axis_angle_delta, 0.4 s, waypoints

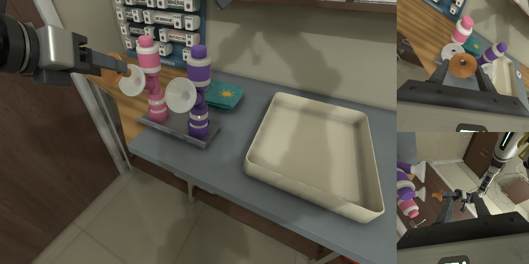R 420 -147 362, -29 82 -50, -86 1 50, 44. L 499 60 239, 58 -62 -53, -57 -77 27, 61. Base. Head -15 43. Camera 120 -21 392, 71 -19 -68, -26 -97 0

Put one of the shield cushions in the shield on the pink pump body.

left position: 1.1 1.0 -1.3; rotation: 0.63 -0.02 0.77 6.7; gripper: 5.1
base: 0.0 0.0 0.0
